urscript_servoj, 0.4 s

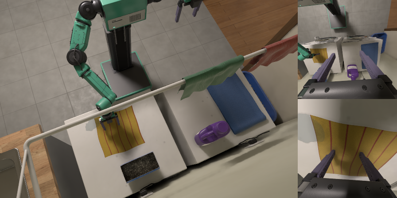R joints 55 40 -73 66 59 -57 29, 599 -302 865, 31 0 -95, 1 100 0, 80. L joints 167 25 -131 72 151 -115 35, 386 199 1423, 0 0 -100, 0 100 0, 80. Torso joints 861. Camera 948 -282 2245, -29 18 -94, 40 92 6
servoj([0.9512, 0.7025, -1.2741, 1.1441, 1.0347, -0.9904, 0.5099]) # right
rq_move(0) # right
servoj([2.9197, 0.4309, -2.2886, 1.2581, 2.6414, -2.0114, 0.6165]) # left
rq_move(0) # left
set_torso([0.861])

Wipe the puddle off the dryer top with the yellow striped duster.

servoj([0.8518, 0.9042, -1.2092, 1.2131, 1.1194, -0.8184, 0.2948]) # right
servoj([2.9146, 0.4257, -2.2871, 1.2517, 2.6404, -2.0117, 0.6156]) # left
